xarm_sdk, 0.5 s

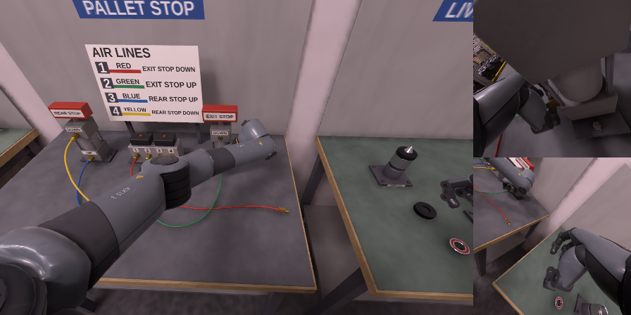R 431 -346 270, 0 1 -100, 90 44 1, 15, tips 17 24 108, 26 68 109, 6 44 75, -13 40 67. L 658 210 23, 10 9 -99, 46 -89 -3, 3, tips 19 -31 108, 25 -57 109, 6 -45 63, -14 -43 56. Base. Head 14 44. Camera 129 19 617, 70 17 -69, 24 -97 0
right.set_servo_cartesian([431.3, -346.1, 270.0, 179.6, -0.2, 116.1])
right.set_gripper_position(133)
right.move_thumb(17.3, 24.4, 107.7)
right.move_index(25.9, 68.4, 108.9)
right.move_middle(5.6, 43.6, 74.9)
right.move_ring(-13.1, 40.1, 66.8)
left.set_servo_cartesian([657.8, 210.3, 22.8, -178.1, -7.5, 27.0])
left.set_gripper_position(29)
left.move_thumb(18.8, -31.2, 107.5)
left.move_index(24.8, -56.8, 108.8)
left.move_middle(5.6, -45.1, 63.2)
left.move_ring(-13.6, -43.1, 56.3)
base.move(0.0, 0.0, 0.0)
head.move(13.9, 43.9)

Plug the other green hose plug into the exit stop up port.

right.set_servo_cartesian([431.8, -346.0, 269.8, 179.7, -0.2, 116.1])
right.set_gripper_position(134)
right.move_thumb(17.3, 24.2, 107.7)
right.move_index(25.8, 68.5, 108.9)
right.move_middle(5.6, 43.6, 75.0)
right.move_ring(-13.2, 40.1, 67.1)
left.set_servo_cartesian([661.8, 212.2, 22.4, -178.0, -7.5, 26.9])
left.set_gripper_position(0)
left.move_thumb(20.8, -46.0, 101.0)
left.move_index(23.8, -43.9, 100.5)
left.move_middle(5.6, -45.1, 63.1)
left.move_ring(-13.5, -43.2, 56.4)
base.move(0.1, 0.0, 0.0)
head.move(13.8, 43.9)
